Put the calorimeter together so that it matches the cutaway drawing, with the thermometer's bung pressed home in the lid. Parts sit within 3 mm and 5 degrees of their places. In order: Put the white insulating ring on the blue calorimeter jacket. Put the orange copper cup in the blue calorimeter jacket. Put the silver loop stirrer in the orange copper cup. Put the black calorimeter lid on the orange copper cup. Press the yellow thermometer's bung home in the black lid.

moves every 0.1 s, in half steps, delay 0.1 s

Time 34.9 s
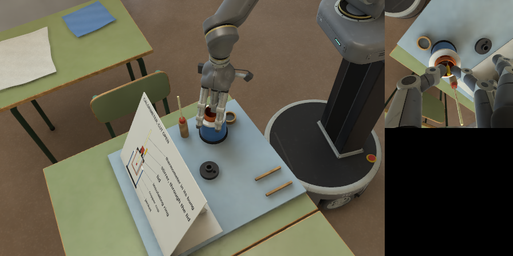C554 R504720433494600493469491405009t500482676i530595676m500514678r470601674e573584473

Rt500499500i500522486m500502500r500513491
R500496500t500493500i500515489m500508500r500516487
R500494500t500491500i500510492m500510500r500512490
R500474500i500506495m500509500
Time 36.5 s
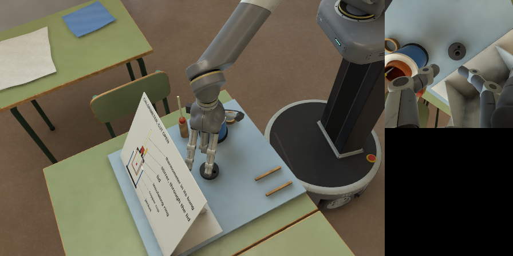C554 R497728401499600499471499404038t500468676i530625657m500530678r470623658e563605451

R492556476
R497534490
hold
R500500500
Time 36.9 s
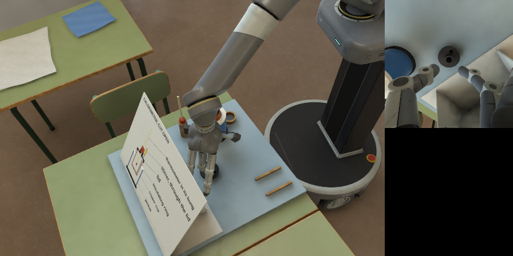C554 R495741394500600500472501404038t500468676i530625657m500530678r470623658e559616445

R500500500500500500500
hold
hold
R498524501
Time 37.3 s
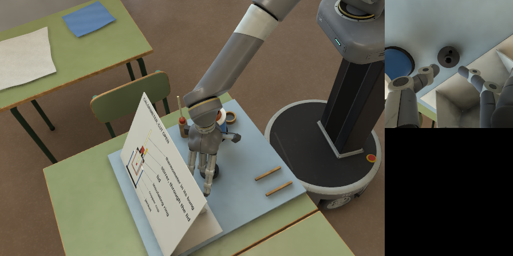C554 R495741394500600500472500404038t500468676i530625657m500530678r470623658e559617445

R500550500
R500558500
R500548500
R503534500
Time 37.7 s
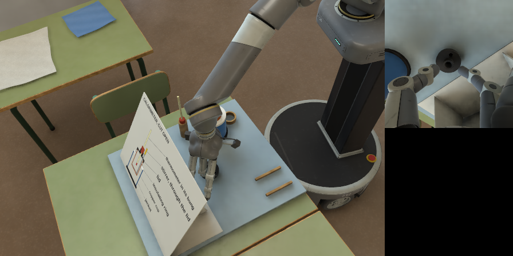C554 R495750394500600501472501404038t500468676i530625657m500530678r470623658e557623444

R503524500
R502512499
hold
hold
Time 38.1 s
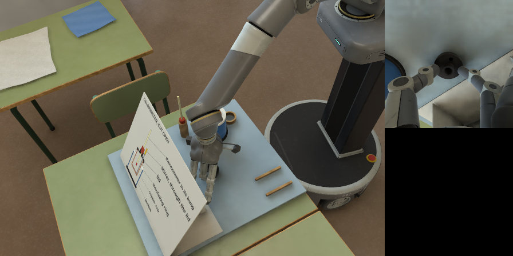C554 R495755394500600500472500404038t500468676i530625657m500529678r470623658e556625443

Rt500508500m500492500
Rt500512500m500488500
Rt500508500m500488500
Rt500501499m500499499r500501499
Rt500506498i500498502m500492497r500499501
